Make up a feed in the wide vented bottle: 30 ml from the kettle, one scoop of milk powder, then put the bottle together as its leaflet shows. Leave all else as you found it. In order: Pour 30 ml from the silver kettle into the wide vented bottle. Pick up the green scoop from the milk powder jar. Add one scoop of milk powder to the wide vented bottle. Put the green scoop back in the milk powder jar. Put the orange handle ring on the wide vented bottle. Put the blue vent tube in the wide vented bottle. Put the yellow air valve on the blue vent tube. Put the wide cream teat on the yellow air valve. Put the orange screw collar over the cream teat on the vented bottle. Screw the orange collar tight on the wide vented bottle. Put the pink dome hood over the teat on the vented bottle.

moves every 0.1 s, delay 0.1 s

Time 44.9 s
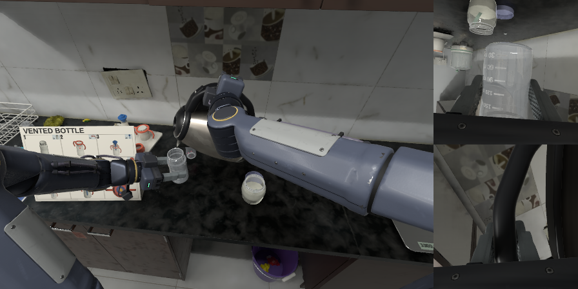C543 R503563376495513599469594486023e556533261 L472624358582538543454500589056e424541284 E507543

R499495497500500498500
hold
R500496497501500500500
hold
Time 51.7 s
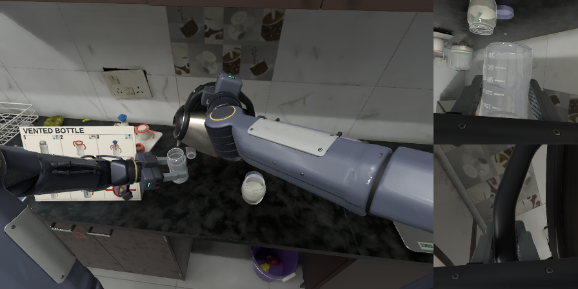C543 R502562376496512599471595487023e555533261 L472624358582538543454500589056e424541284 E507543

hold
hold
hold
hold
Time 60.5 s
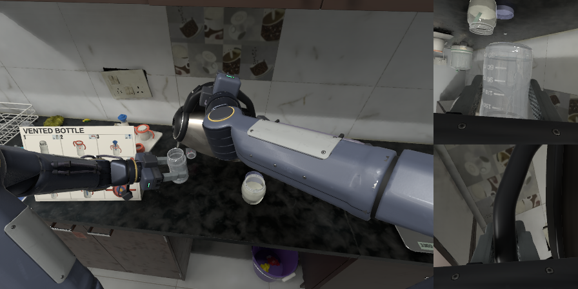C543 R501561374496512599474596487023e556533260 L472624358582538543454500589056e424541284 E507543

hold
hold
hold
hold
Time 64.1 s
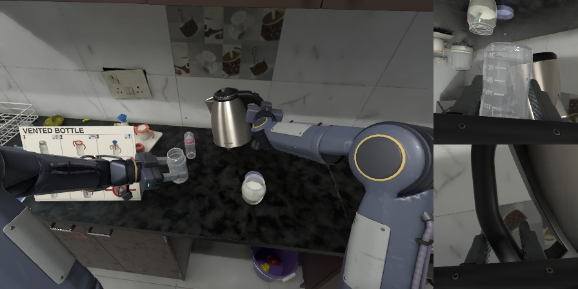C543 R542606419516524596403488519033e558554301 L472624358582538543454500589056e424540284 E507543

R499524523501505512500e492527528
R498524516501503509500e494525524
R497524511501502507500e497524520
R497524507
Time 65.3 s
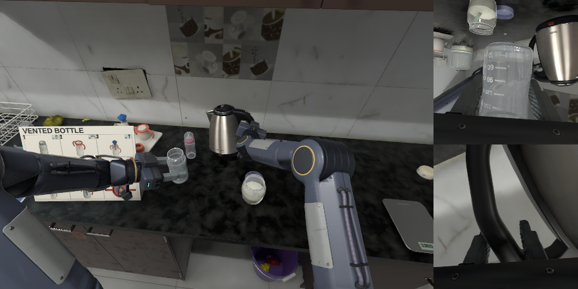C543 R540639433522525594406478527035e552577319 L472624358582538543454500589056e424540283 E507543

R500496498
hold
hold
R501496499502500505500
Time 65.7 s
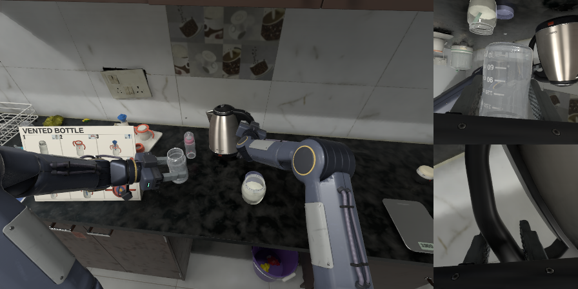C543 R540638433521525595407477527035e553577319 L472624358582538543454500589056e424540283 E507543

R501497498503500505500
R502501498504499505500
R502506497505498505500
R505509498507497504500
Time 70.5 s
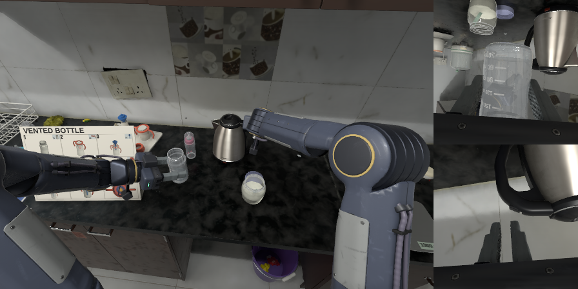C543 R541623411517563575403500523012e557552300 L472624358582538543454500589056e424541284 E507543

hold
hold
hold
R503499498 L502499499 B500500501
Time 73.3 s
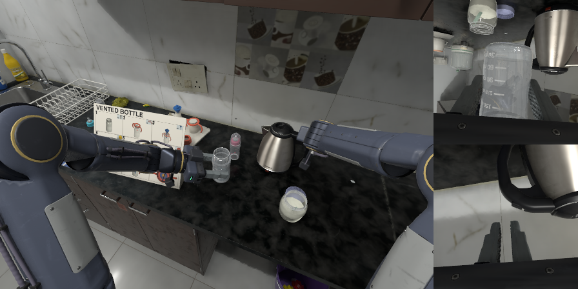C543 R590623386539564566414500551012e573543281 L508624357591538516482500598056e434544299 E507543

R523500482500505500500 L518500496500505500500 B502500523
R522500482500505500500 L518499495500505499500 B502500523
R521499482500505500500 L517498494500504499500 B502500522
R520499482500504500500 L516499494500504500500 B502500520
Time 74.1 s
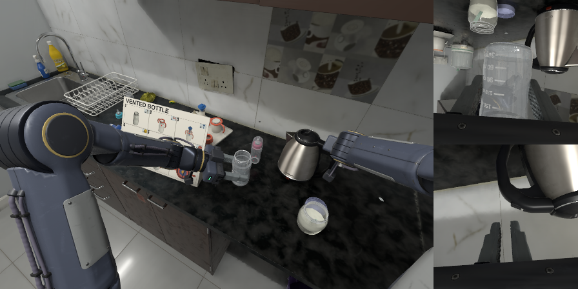C543 R608622372547564561421500562012e576540272 L523624354593537505495500600056e441546304 E507543

R513499488500503500500 L511499495500503500500 B502500514
R511499489 L508499496 B501500512
R509500490500502500500 L508499496500502500500 B501500511
R507499490500502500500 L507499496 B501500509
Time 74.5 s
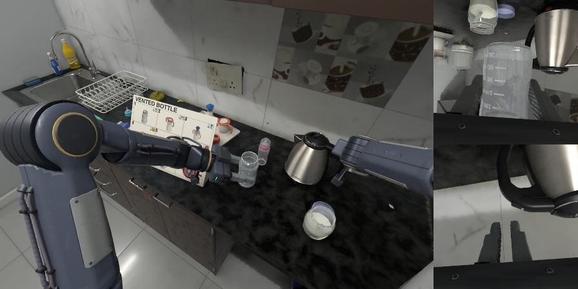C543 R613623367549564559424500564012e577539269 L527624352593537501499500600056e442546305 E507543

R505499493 L505499497500502500500 B501500507
R504500495500501500500 L503500498 B500500505
R502499496
R501499497 L500499498
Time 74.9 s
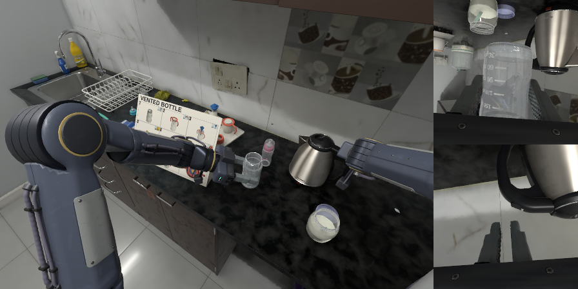C543 R615623365550564558425500566012e577539268 L529624352593537499501500600056e444547306 E507543

hold
hold
hold
hold
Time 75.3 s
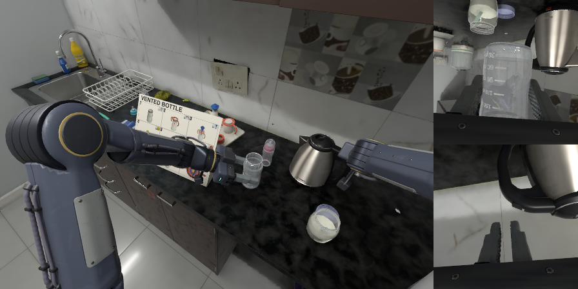C543 R616623365551564558425500566012e578539268 L530624352593537499501500600056e444547306 E507543

hold
R498497503500497499500
R494494509501493498500
R490491516502488496500
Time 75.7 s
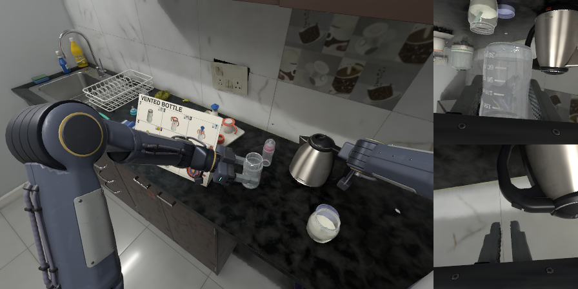C543 R615622366549564559423500564012e578539268 L529624352593537499501500600056e444547306 E507543

R485488522502482494500
R480486527502477491500
R474483529502472489500e505503503
R466482529502467487500e507503502
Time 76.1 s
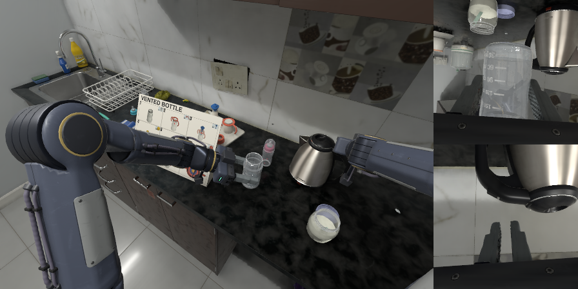C543 R608617377537557573408508539012e578540269 L529624352593537499501500600056e444547306 E507543

R461482526502463486500
R455485521501460484500
R452488513500457481500
R452492503500455479500
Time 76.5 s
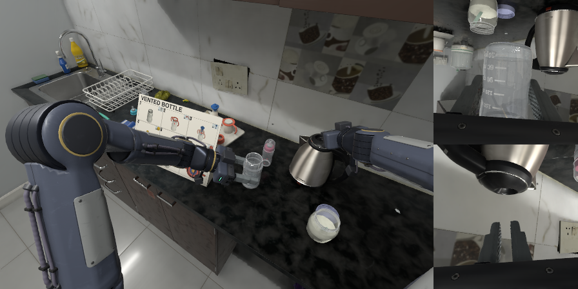C543 R591611387503552585406530485012e581541270 L529624352593537499501500600056e444547306 E507543

R455499492498455479500e509505503
R459505482496453477500e510505503
R468511472495454477500e509505504
R478516463493454477500e508505504
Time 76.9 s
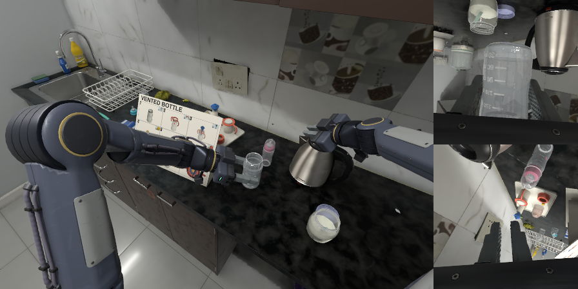C543 R573612383467561572449552432012e584542271 L529624352593537499501500600056e444547306 E507543

R490519457491456478500e508506504
R503518454490460479500e508505503
R514516452488463480500e508505503
R522513452487466482500e507505503
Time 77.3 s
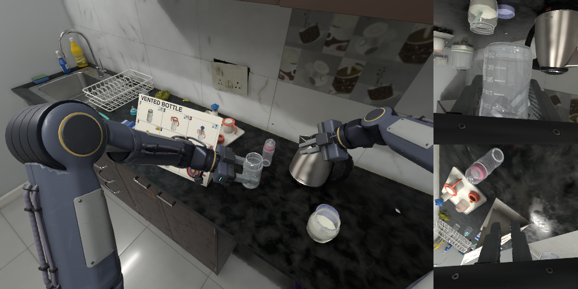C543 R571620365455582536516547413012e587544271 L529624352593537499501500600056e444547306 E507543

R527509454486470484500e507505503
R529505458486474486500e506504503
R531501462486478487500e506504503
R528498467487483489500e505504502
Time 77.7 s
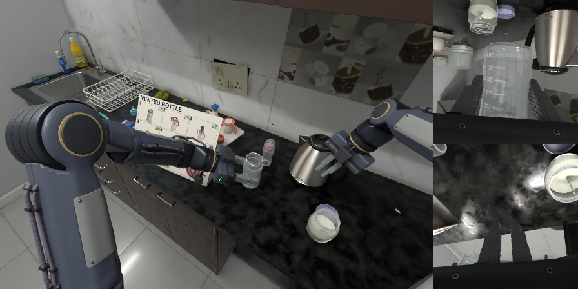C543 R582623347467594501560522423012e590546272 L529624352593537499501500600056e444547306 E507543

R525496472489486491500e504503502
R519496479491490493500e503503502
R514496485494493495500
R508497491496496497500
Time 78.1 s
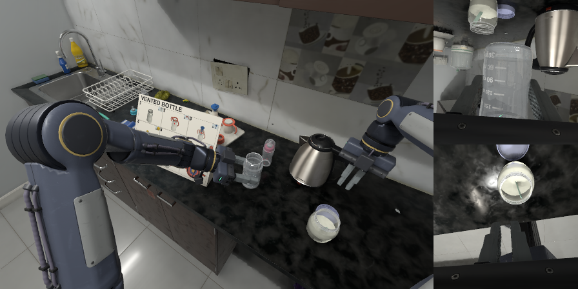C543 R592622337479596483574504433012e591546272 L529624352593537499501500600056e444547306 E507543

hold
R499499498
hold
hold
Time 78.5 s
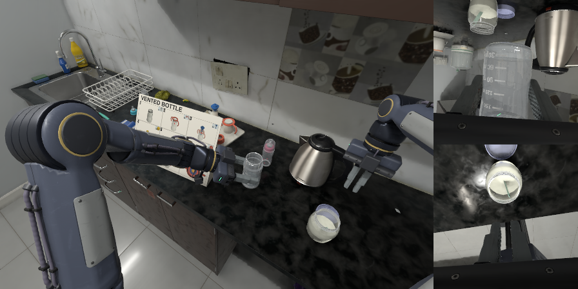C543 R594621335482596479577500436012e591546272 L529624352593537499501500600056e444547306 E507543

hold
hold
R499499500
R498499500
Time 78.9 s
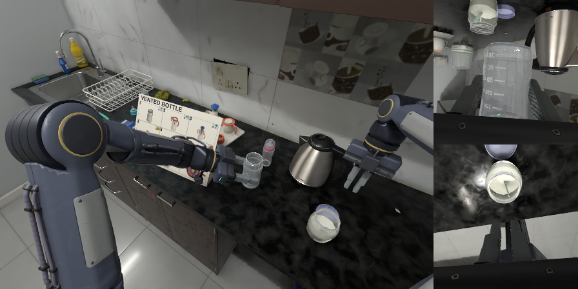C543 R594621335482596479576500436012e591546272 L529624352593537499501500600056e444547306 E507543

hold
hold
hold
R498506498499495501500
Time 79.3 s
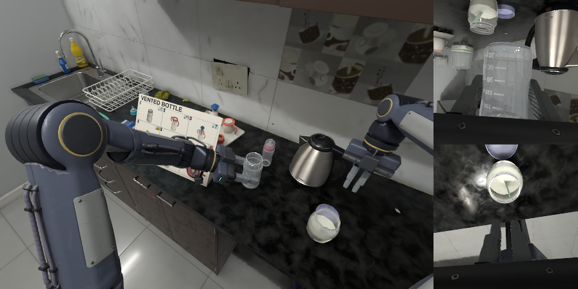C543 R593621335482596479576500436012e591546272 L529624352593537499501500600056e444547306 E507543

R496513497498490501500
R496520496497485502500
R496523495496483502500
R496525495496482502500
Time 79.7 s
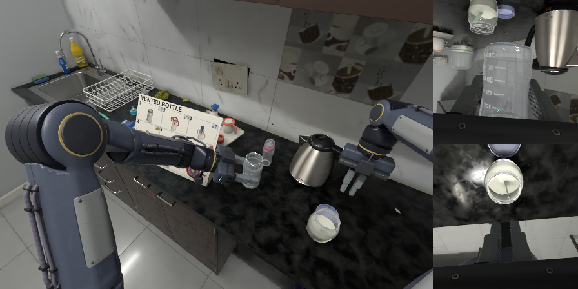C543 R592626334484595474584500446012e592548275 L529624352593537499501500600056e444547306 E507543

R495525496497482502500
R496530496497484501500
R496534497498488501500
R497531498499494501500
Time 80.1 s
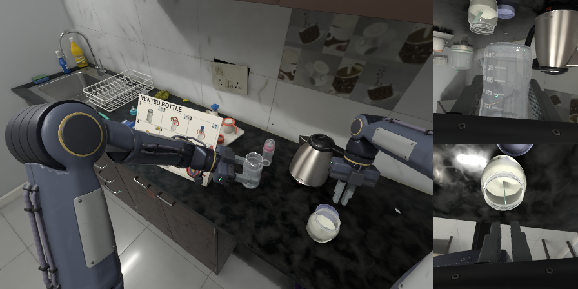C543 R591640333490593465596500471012e594554283 L529624352593537499501500600056e444547306 E507543

R499525499500498500500
R500514499
hold
R499499499
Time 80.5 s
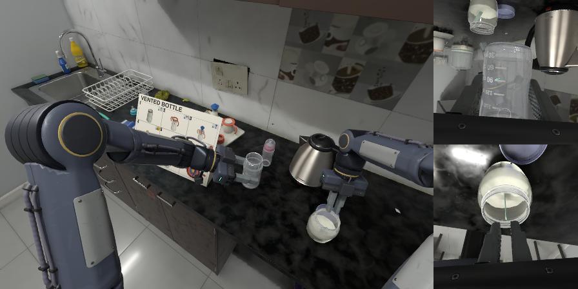C543 R590649333491593464597500475012e595556285 L529624351593537499501500600056e444547306 E507543

R499499499500500500500
R499501499
R499508497500501500500
R498516493500502500500
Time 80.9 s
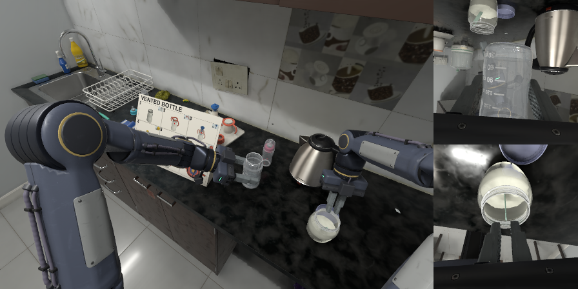C543 R590650332490593464597500475012e596557286 L529624351593537499501500600056e444547306 E507543

R498523491500502500500
R498527490500502500500
R497524491
R497519492
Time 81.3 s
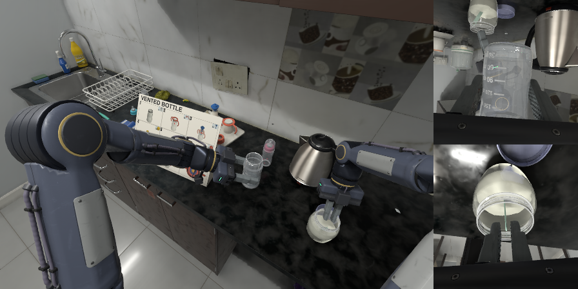C543 R590661329489592463596500472012e597560287 L529624352593537499501500600056e444547306 E507543

R497516492
R498515493
R498511494
R499507496
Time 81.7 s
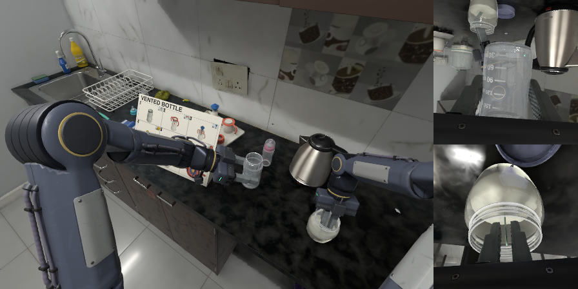C543 R589668326489593464596500472012e599562289 L529624352593537499501500600056e444547306 E507543

R499503498
hold
hold
R499499499501500500488
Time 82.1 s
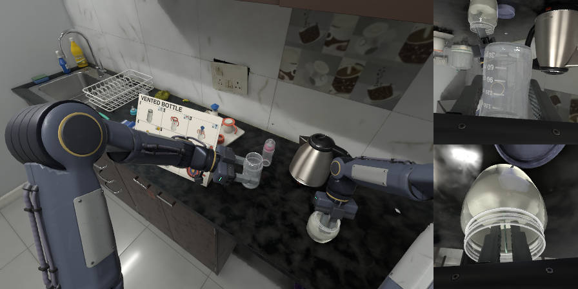C543 R589669326489593464596500472012e599562289 L529624351593537499501500600056e444547306 E507543

hold
hold
hold
hold
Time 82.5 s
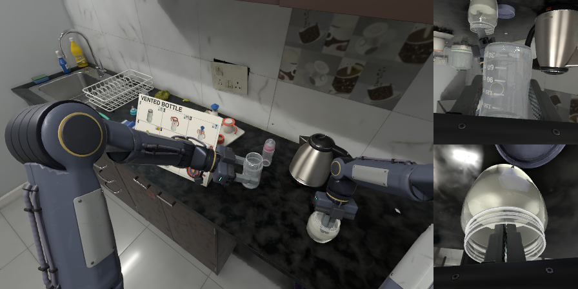C543 R589669326489593464596500472003e599562289 L529624352593537499501500600056e444547306 E507543

hold
hold
hold
hold
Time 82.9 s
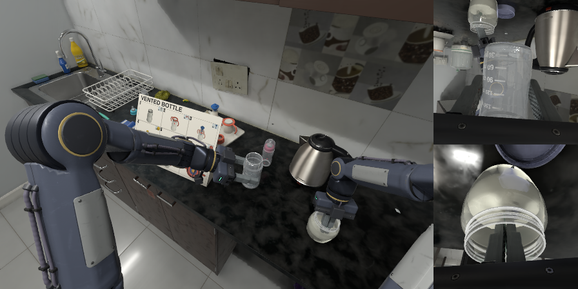C543 R589669326489593465596500472002e599562289 L529624352593537499501500600056e444547306 E507543

hold
R499497499
R499495499
R499493499
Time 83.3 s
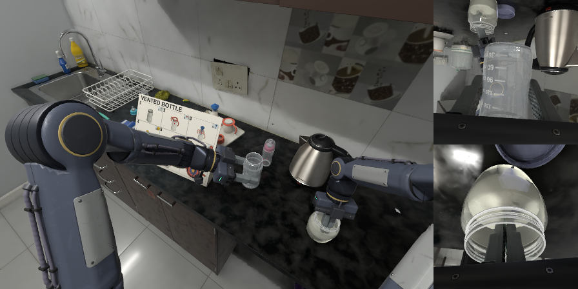C543 R588669326489593464596500472002e599561288 L529624351593537499501500600056e444547306 E507543

R500493499
R499493499
R499492499
R499492499
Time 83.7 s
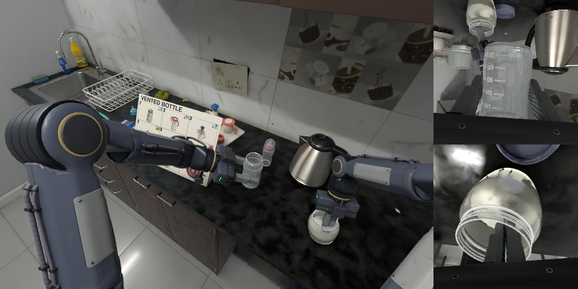C543 R588666326489593464596500472002e598560287 L529624351593537499501500600056e444547306 E507543

R499492499
R499492499
R500492500
R500493500
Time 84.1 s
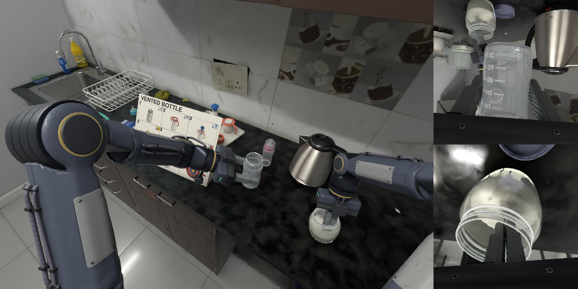C543 R588663325489593464596500472002e598558286 L529624351593537499501500600056e444547306 E507543

R499495499
hold
hold
hold
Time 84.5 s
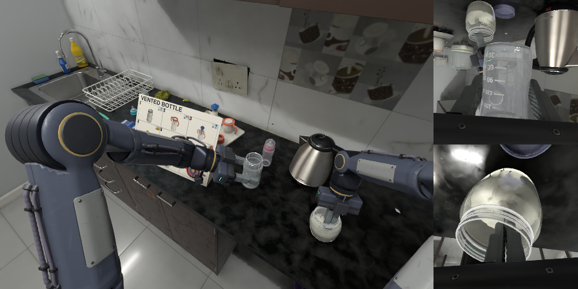C543 R588662326489593464596500472002e597558285 L529624352593537499501500600056e444547306 E507543

hold
hold
hold
hold
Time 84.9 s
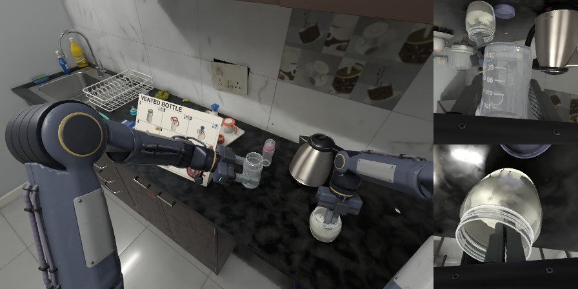C543 R588662326489593464596500472002e597558285 L529624351593537499501500600056e444547306 E507543

hold
hold
hold
hold
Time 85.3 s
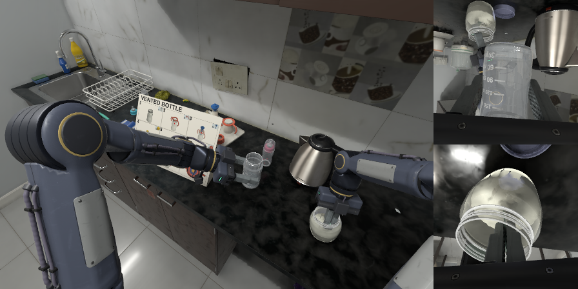C543 R588662326489593464596500472002e597558285 L529624351593537499501500600056e444547306 E507543

hold
hold
hold
hold
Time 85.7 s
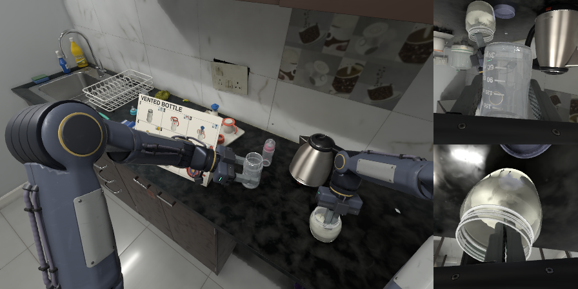C543 R588662326489593464596500472002e597558285 L529624351593537499501500600056e444547306 E507543

hold
hold
hold
hold
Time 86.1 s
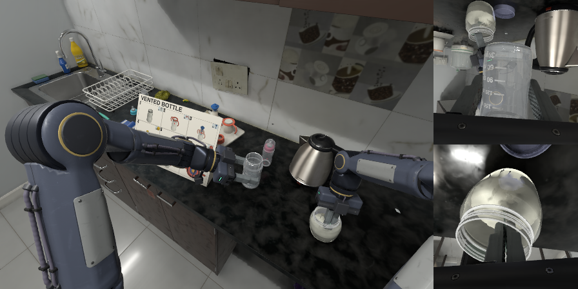C543 R588662326489593464596500472002e597558285 L529624351593537499501500600056e444547306 E507543

hold
hold
hold
hold
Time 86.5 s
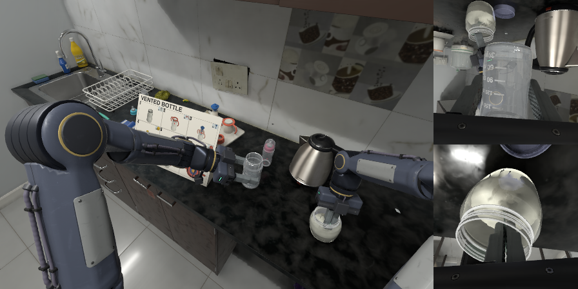C543 R588662326489593464596500472002e597558285 L529624351593537499501500600056e444547306 E507543

hold
hold
hold
hold
